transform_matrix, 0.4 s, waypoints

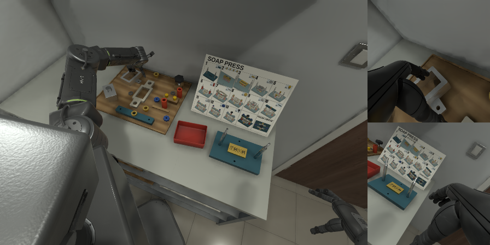R 542 -187 251, -10 26 -96, 72 68 12, 81, tips 13 -10 103, 18 89 104, 3 90 105, -11 90 102, -24 88 86. L 351 756 76, 14 5 -99, 38 -92 1, 81, tips 13 11 103, 20 -89 104, 6 -90 106, -8 -34 56, -18 -33 50. Base. Camera 187 -57 753, 29 47 -83, 88 -47 4
right matrix: -0.688 0.720 -0.096 0.542 0.680 0.685 0.263 -0.187 0.255 0.116 -0.960 0.251; gripper: 0.081; thumb: 0.013 -0.010 0.103; index: 0.018 0.089 0.104; middle: 0.003 0.090 0.105; ring: -0.011 0.090 0.102; little: -0.024 0.088 0.086
left matrix: 0.913 0.382 0.145 0.351 0.378 -0.924 0.052 0.756 0.154 0.007 -0.988 0.076; gripper: 0.081; thumb: 0.013 0.011 0.103; index: 0.020 -0.089 0.104; middle: 0.006 -0.090 0.106; ring: -0.008 -0.034 0.056; little: -0.018 -0.033 0.050
base: 0.000 0.000 0.000

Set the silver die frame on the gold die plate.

right matrix: -0.688 0.720 -0.096 0.542 0.679 0.685 0.264 -0.187 0.256 0.116 -0.960 0.251
left matrix: 0.846 0.511 0.149 0.310 0.503 -0.860 0.089 0.797 0.173 0.000 -0.985 0.061; index: 0.020 -0.088 0.105; middle: 0.006 -0.089 0.105; little: -0.018 -0.033 0.049
